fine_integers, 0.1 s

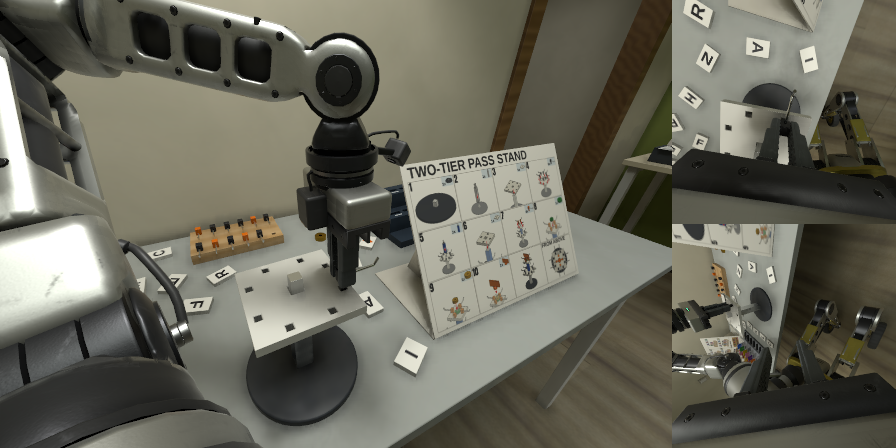R 304 -108 1012, -17 68 -71, 18 -68 -71, 36. L 280 256 945, 2 -1 -100, -28 -96 0, 13. Base. Head 48 29. Camera 101 68 1157, 58 65 -49, 74 -67 0
30385,-10765,101179,-23413,-2980,1193,3589,28041,25572,94527,31047,-4406,285,1281,0,0,0,8394,5070

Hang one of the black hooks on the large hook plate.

30387,-10767,101176,-23397,-2973,1176,3589,28040,25572,93628,31046,-4404,306,0,6,-14,-2,8394,5070
